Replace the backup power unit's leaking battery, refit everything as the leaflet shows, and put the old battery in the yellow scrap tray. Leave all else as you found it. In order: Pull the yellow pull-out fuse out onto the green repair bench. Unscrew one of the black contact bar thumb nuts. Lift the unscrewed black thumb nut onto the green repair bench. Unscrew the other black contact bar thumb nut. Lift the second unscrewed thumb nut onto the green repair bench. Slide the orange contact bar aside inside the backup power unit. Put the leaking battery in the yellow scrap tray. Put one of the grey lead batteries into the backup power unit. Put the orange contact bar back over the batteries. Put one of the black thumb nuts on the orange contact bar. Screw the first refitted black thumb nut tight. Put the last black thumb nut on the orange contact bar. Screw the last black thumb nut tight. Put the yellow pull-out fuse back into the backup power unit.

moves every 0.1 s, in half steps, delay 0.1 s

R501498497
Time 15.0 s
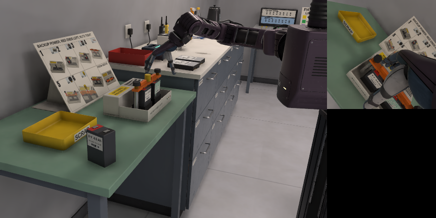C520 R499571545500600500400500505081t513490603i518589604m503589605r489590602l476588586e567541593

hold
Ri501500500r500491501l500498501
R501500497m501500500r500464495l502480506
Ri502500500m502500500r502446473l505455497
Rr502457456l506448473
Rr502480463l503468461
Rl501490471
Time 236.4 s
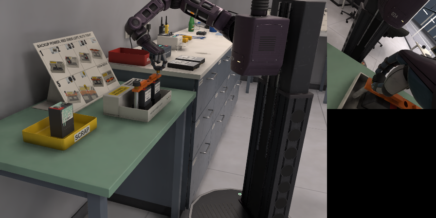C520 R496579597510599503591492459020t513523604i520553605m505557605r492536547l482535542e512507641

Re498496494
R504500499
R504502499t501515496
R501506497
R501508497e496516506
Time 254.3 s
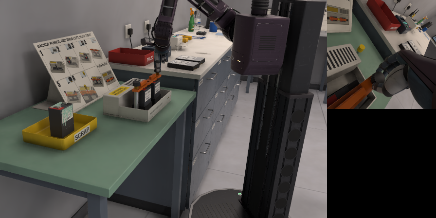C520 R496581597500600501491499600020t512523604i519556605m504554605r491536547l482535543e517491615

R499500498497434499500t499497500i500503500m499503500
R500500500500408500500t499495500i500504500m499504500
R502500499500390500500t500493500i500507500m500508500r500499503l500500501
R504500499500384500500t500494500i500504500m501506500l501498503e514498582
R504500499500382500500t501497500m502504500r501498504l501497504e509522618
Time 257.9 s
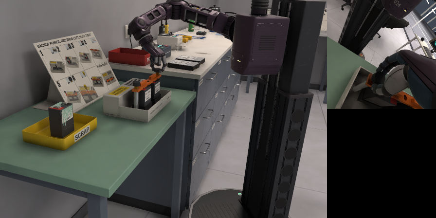C520 R495582596500600499588500452024t513520605i520557605m505557606r491534555l482533550e513521655

R502500499501566502500t502519494i499493498m500492497r500500498l500500498e531496546
R502500499500590500500t504530488i498486495m499485494e546506565
R502498499500604500500t505532486i498484494m499484493r500500497l501500498e555518572
R502498499500612500500t505532486i498483494m499483493l501501498e560514570
R504498499500610500500r500500498e557500554
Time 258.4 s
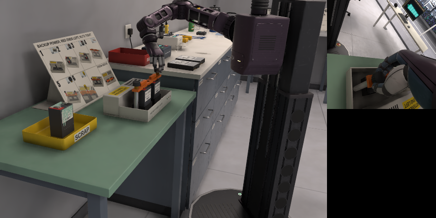C520 R495582597499600501542501409020t512523604i520556605m505556605r491534553l482533548e522523667

R504498499498598501500r500500498l500500498e546506541
R504498499498582501500r500500498l500500498e532516531
R501498497500572500500e517520519
R501500497500568500500r500500498l500500498
R502500499501568502500
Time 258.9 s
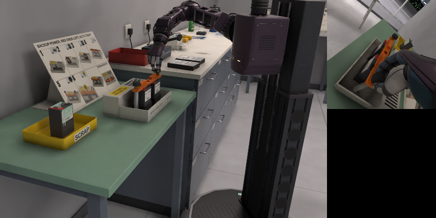C520 R495582597500600500460500408020t511523604i521555605m505556605r492534550l482533545e532525677

R504500499503572501500
R502500499502582499500t506531486r500501498l500501499
R502500499502592499500e458482459
R501500497502604499500e440458430
R503500497502614499500e432422395
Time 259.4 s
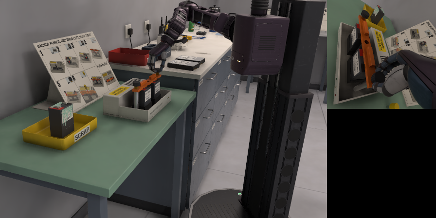C520 R495582597501600500410501456019t512524604i521555605m505556605r492534548l482534543e528524673

R503500497503616501500e442386359
R503498497504616501500e463376339
R502498499504618501500e485390336
R502498499504616501500t506531486i497482494r500501499l500501500e507408343
R502498499504612501500e521428355
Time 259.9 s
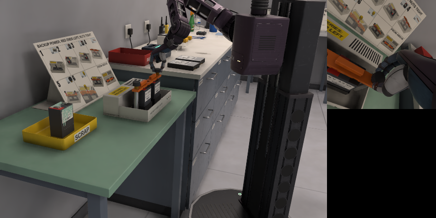C520 R495582597501600499417501556019t512524604i521555605m505555605r492534547l482534543e516498639

R502498499502606499500e514464394
R502498499500588500500e499496443
R500498500502566499500
R502498499502536499500
hold
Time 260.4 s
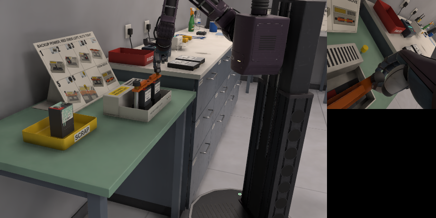C520 R496582597501600500488501599019t513523604i521555605m505554605r492535547l482535543e517490616

hold
R502498499500496500500t503525490i497487495m500489495r500501500
R500498500500488500500t501509498i499495499m500496499r500501500
R502498499500464500500t500499500i500501500m500501500r500499500
R502498499501434502500t500497500i500503500m500503500r500499500
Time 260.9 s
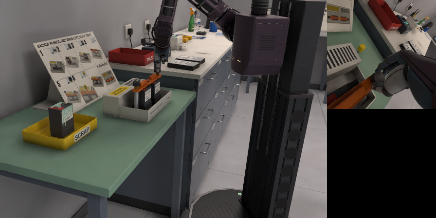C520 R496582597501600500490500599020t513522604i521555605m505555605r492536547l482535543e517490616

R502500499501408502500t500496500i500505500m500505500
R502500499500392500500t499493500i499508500m500509500r500499503l500498502
R504498499499384498500t498494500i499506500m501506500l500499502e513500585
R503498497500382500500t499497500r500499506l500498505e507524618
R501500497498382501500t499500500l500499503e511550647
